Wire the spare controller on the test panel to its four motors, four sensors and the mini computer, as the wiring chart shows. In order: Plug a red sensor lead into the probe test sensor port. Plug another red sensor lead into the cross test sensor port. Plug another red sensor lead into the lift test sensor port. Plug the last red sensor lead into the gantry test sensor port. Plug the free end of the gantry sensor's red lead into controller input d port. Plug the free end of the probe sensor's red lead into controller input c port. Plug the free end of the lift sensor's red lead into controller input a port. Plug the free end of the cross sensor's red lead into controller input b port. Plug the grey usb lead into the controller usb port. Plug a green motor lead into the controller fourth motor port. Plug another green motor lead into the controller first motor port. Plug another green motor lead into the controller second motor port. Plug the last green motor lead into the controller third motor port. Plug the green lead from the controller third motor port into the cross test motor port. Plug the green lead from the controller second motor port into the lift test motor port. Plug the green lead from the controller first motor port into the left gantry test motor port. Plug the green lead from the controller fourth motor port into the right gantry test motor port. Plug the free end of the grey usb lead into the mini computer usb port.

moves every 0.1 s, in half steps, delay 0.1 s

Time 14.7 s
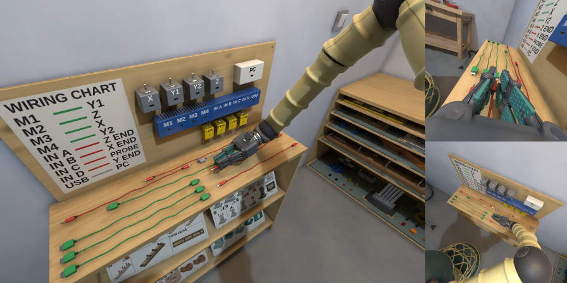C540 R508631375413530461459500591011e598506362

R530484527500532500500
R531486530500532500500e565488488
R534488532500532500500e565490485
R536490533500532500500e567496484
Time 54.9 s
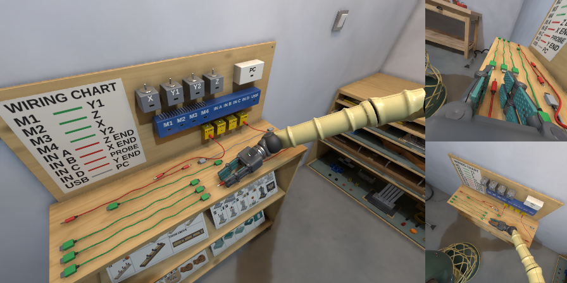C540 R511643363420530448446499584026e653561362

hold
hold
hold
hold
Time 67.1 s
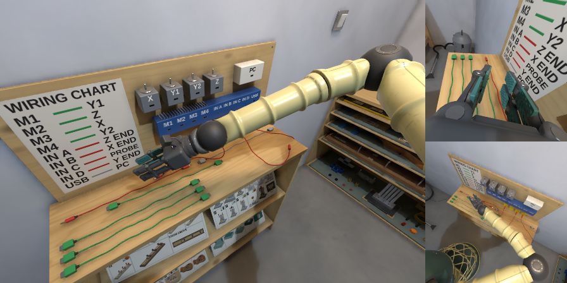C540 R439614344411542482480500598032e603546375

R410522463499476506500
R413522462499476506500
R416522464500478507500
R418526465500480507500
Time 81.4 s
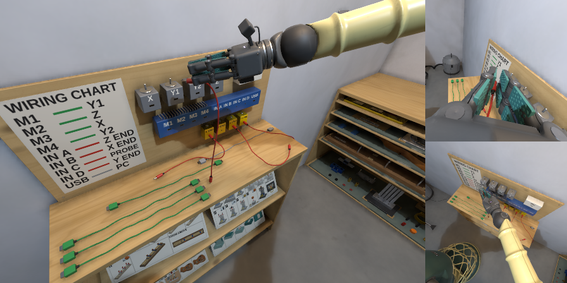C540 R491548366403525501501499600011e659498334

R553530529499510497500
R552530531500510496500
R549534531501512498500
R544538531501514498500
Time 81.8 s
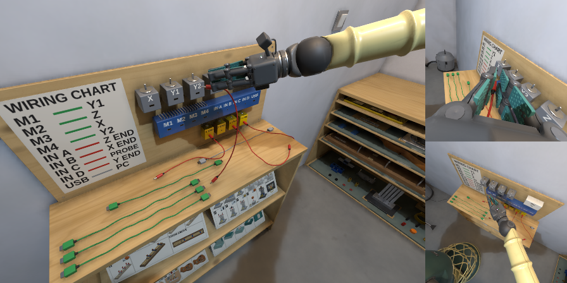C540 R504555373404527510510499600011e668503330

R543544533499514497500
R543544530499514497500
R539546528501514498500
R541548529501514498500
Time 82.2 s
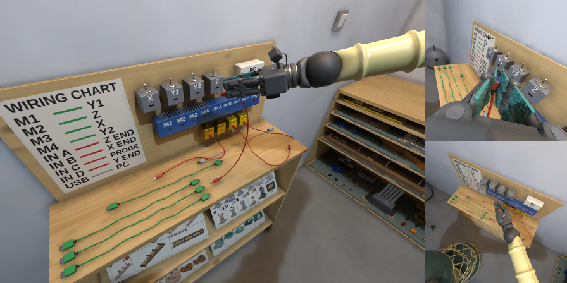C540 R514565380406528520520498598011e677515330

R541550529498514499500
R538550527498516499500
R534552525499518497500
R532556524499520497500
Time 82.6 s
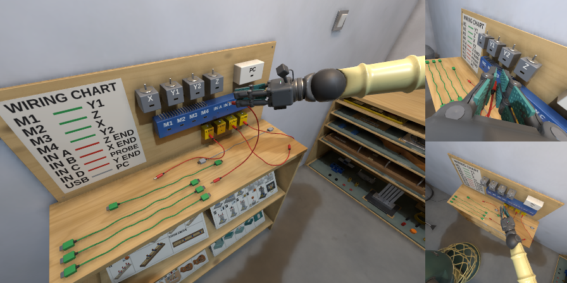C540 R522575385408528529530499595011e685532330

R533558527501522498500
R531558530500524500500
R526556527498522499500e516586500
R521556524499520497500e506556501
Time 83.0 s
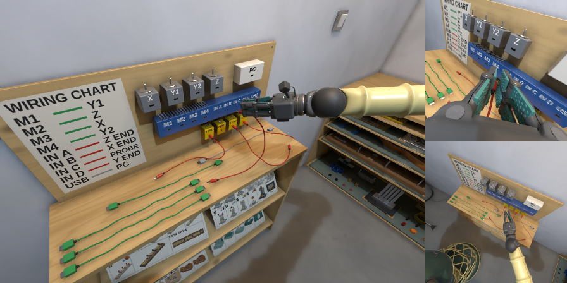C540 R530590392416529545547499588011e691555330

R514554520501520498500e496526507
R509556517500522500500e486504515
R502556515500522500500e476480525
R493560512499524497500e457458542
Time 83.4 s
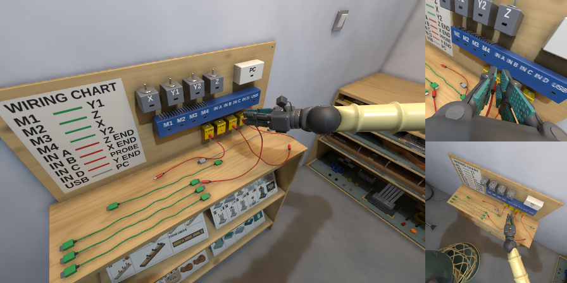C540 R532602396424530557560499580011e689557333

R482562510499526497500e432440560
R475564511500526500500e405426574
R470562512500526500500e391434577
R465556512501526498500e385454576
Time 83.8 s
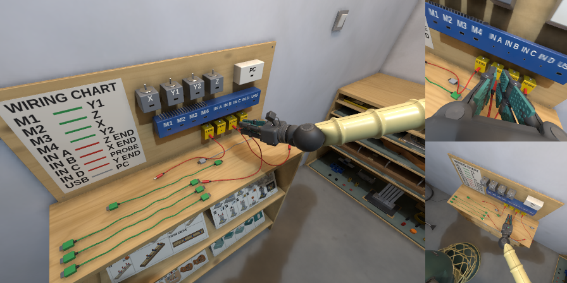C540 R527616399436530571574499567011e671544347

R461548519499522497500e388472568
R458540528497518498500e397478555
R461530530497512498500e417484542
R470516527499508497500
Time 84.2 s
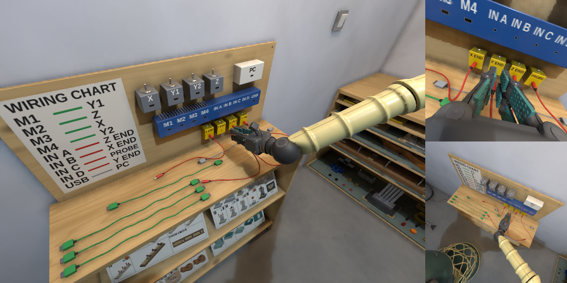C540 R520624404446531578582499558011e650540360

R483506518
R492502505498502499500
R499500502
hold
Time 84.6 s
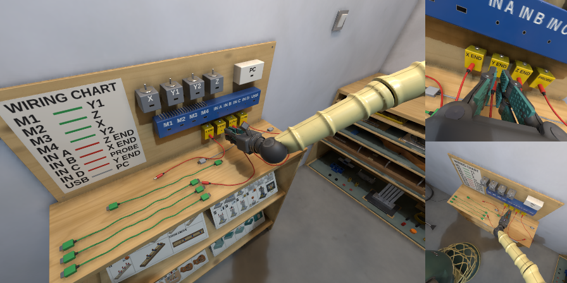C540 R517626407448532579584499555011e645538362

hold
R496498502
R492498509502500501500
R489500514
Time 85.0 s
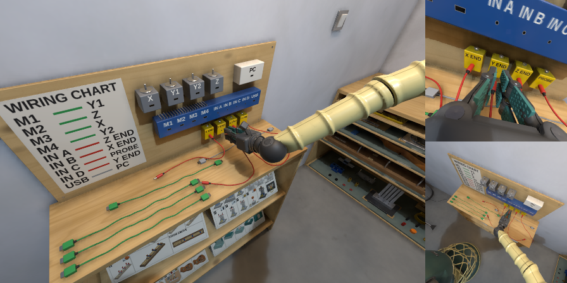C540 R516626409448532579584499555011e644538363

R489500514
R490496513499502502500
R495496509
R498498503
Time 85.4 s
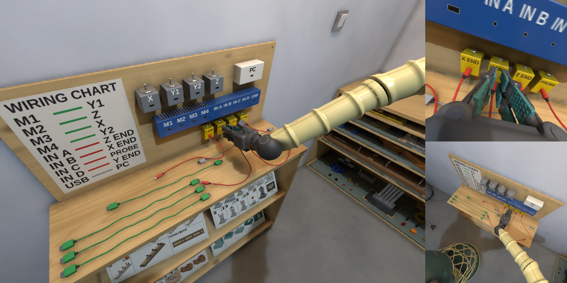C540 R514626412449532580584500554011e642538363

hold
R498498499
hold
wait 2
R497500501
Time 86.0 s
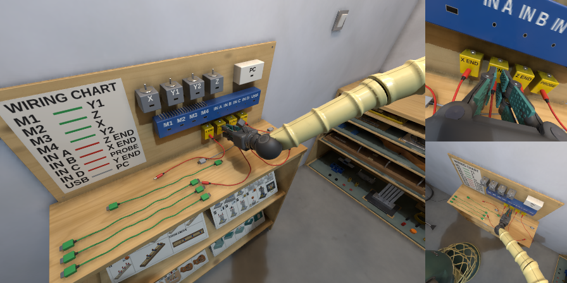C540 R514626412449532580584500554011e642538364

R496500502
R495500504
R494498506
R493498508
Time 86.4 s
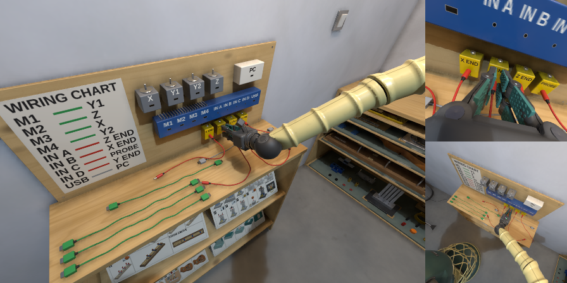C540 R513625412449532580584500554011e642538364

hold
hold
hold
R497500505
hold
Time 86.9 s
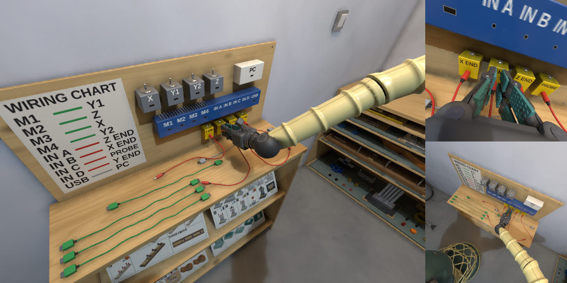C540 R513625413449532580584500554011e641538364

R494500506
R494500506
R493500508
R494500510
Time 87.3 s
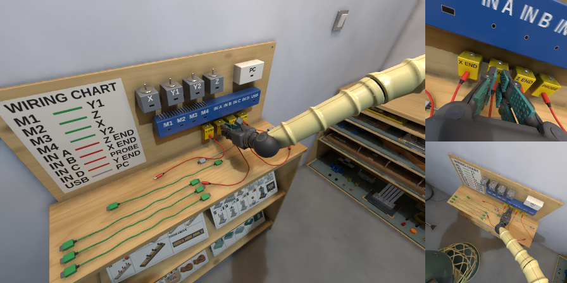C540 R513625414449532580584500554011e640538364

R491500511
R490500513
R490502513
R491502511
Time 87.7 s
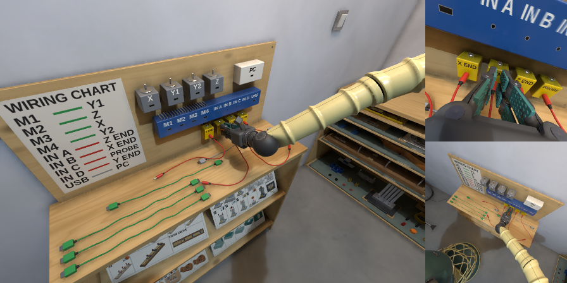C540 R512625415449532580584500554011e640537364

R490500513
hold
hold
R493500512
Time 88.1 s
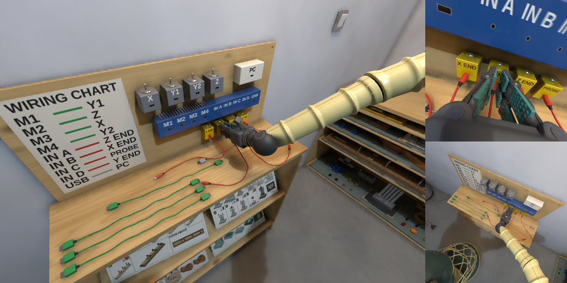C540 R512625415449533579584500554011e639537364

R495500509
R498500503
R500500500
R499500497
R500500496
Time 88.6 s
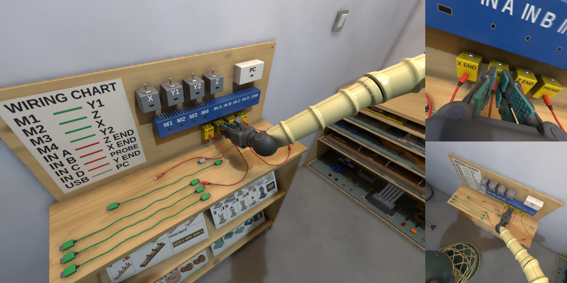C540 R512625415449532580584500554011e640538364

hold
hold
R500498496500500500521
hold
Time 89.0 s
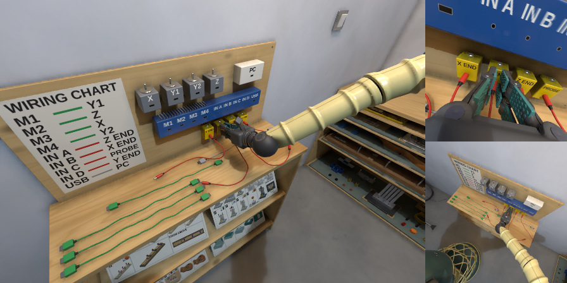C540 R512625414449531580584500554021e640538364

hold
R500500500
R501500498
R504496493
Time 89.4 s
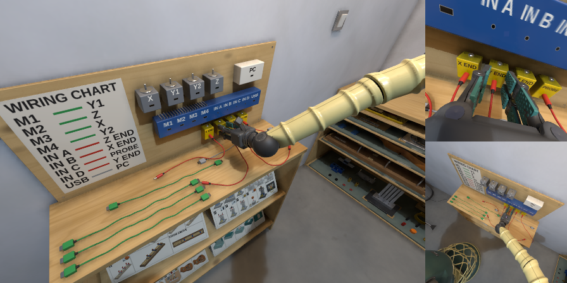C540 R512625414449531580584500554032e640538364

R507490488
R509488485
R509486485
R509486485
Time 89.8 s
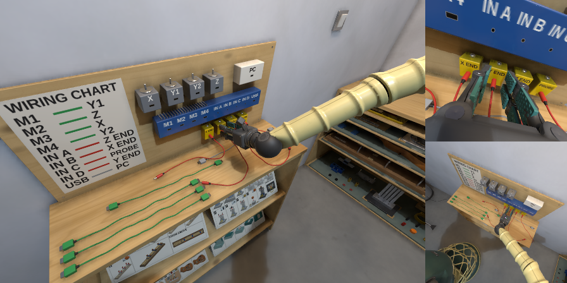C540 R514623411449531580584500554032e643537363

R508488486
R506490490
R501494494
R499496497
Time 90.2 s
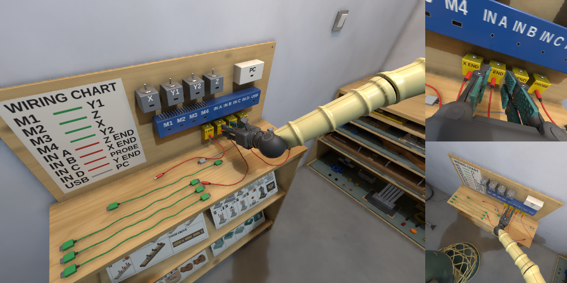C540 R516621409449531580584500554032e646537362

hold
hold
hold
R501496479502492501489
R502494457503482499500e535504484
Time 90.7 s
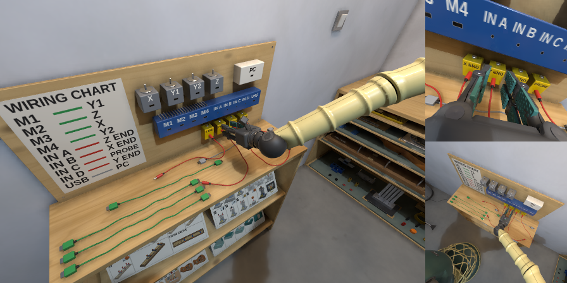C540 R516621409448531580584500555032e647537361

R502494441503474499500e545508478
R497498435502468501500
R489502436500466500500
R485506440500466500500
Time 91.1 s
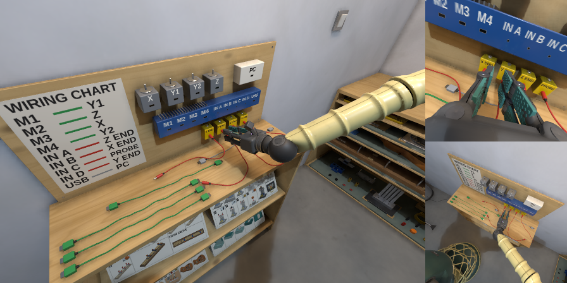C540 R515620394431530566569499572021e657540356

R476510442500466500500
R473516444500466500500
R470522445500466500500
R469528442500466500500
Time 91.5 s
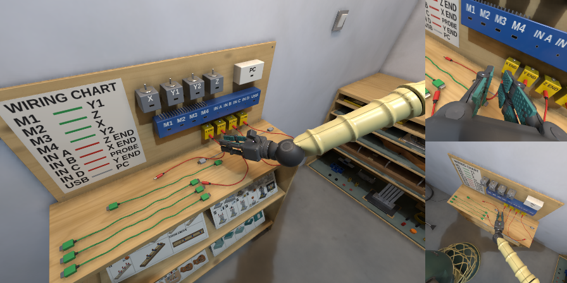C540 R510623384419530550552498586021e661545355

R467530438500464500500
R465534437500464500500
R464540435498466499500
R464546435498466499500
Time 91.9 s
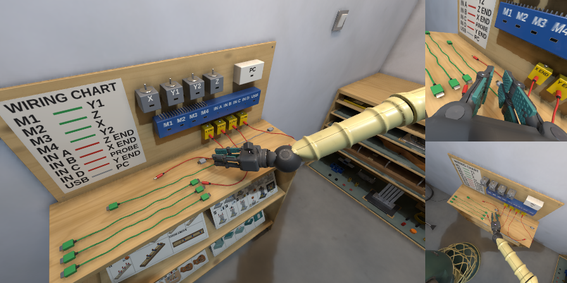C540 R502630370409530528529498596021e659553358

R471540448499472502500e485550514
R480530463499482502500e489538510
R489516479500490500500
hold
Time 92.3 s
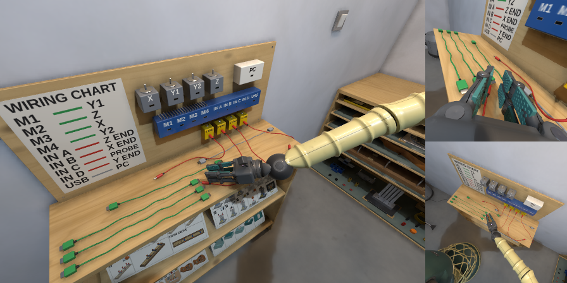C540 R497638360405530511511498599021e656561360

hold
hold
R497504501500500500497
R497510501499502502500
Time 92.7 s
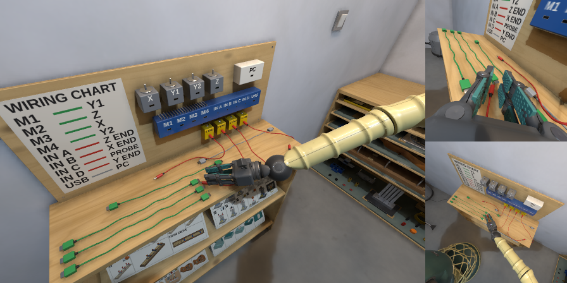C540 R497638360405530511511499599018e656561360

R496514500
R495516501500502500500
R492514502500504500500
R491512499
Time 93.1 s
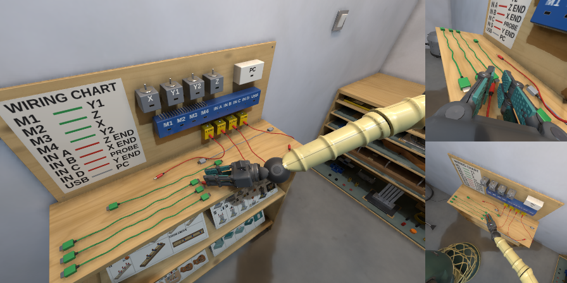C540 R495641361405529513513499599018e653563362

R491510499
R493506500
R496502500
hold
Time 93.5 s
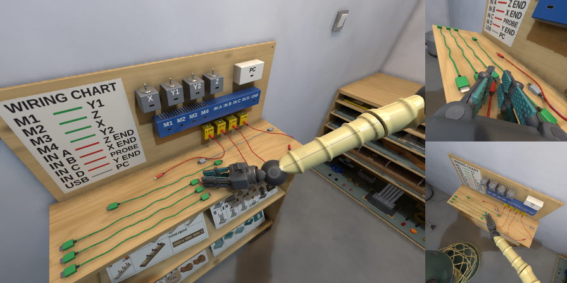C540 R494643361405529513514499599018e651564363

hold
R500500500
R503502499
hold
hold
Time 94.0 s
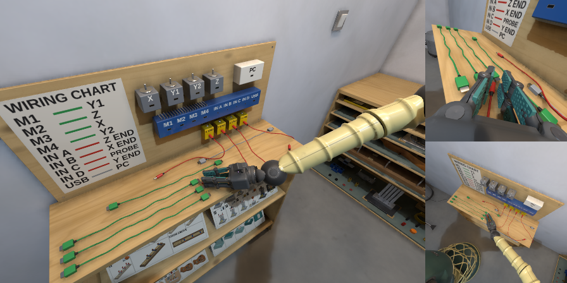C540 R494643361405529513514499599018e652564363

hold
R498500499500500500482
hold
hold
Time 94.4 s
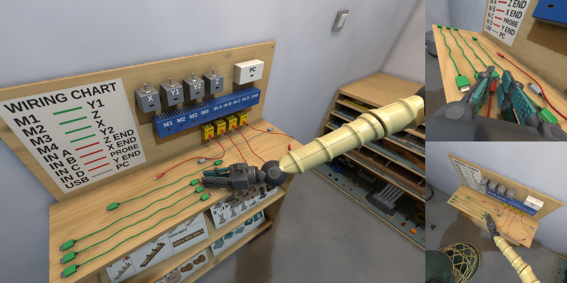C540 R494643361405529513514499599011e652564363

hold
hold
hold
R500480500
R503456499
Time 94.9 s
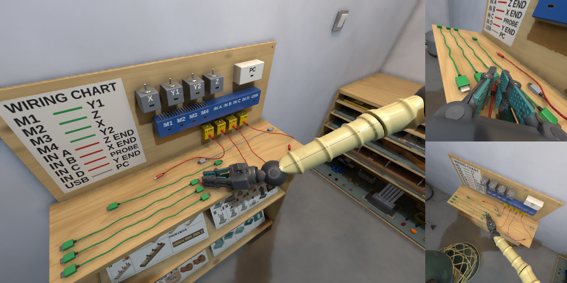C540 R494640361405529513514499599011e652563363

R508440502498506499500
R511434509500512500500
R518434520500518500500
R528436531500522500500e520436477
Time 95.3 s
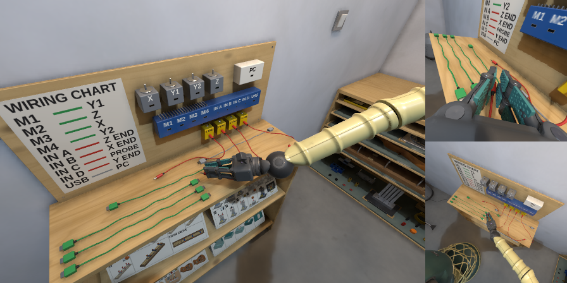C540 R498626364407529523524500597011e656552359

R536440538501522498500e528440472
R541444545501524498500e534450469
R545448550501524498500e538458467
R547454554501524498500e539466465
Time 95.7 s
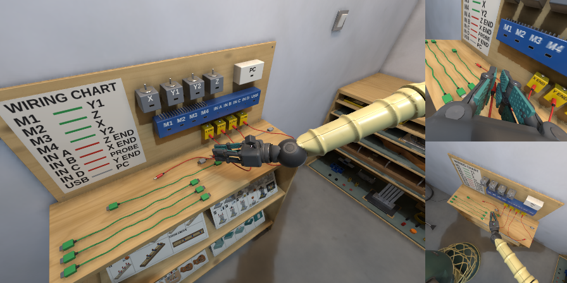C540 R508614374413530538540499592011e664542352

R548458552500524500500e535470468
R549460550500526500500e533474468
R550464548501526498500e533478468
R554468550501526498500e533484468
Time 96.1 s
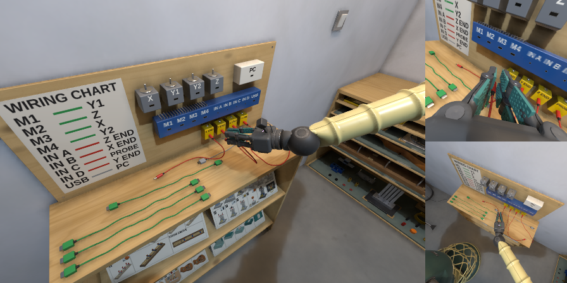C540 R519606385421530553555499583011e672537345

R557470553500526500500e533488468
R559472554500526500500e533490468
R559476554501526498500e529494471
R558478555501528498500e523494477
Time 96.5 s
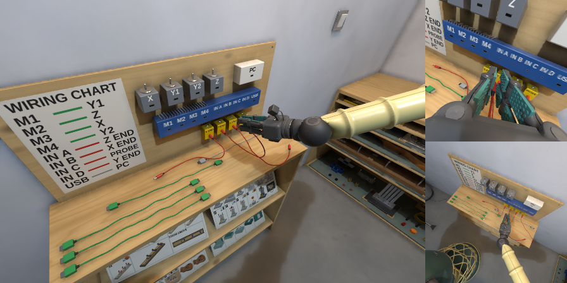C540 R533600396432530567570499571011e679535337

R554484553500526500500e515492483
R551490556502526501500e509492489
R542496562503522499500
R532500568503516499500
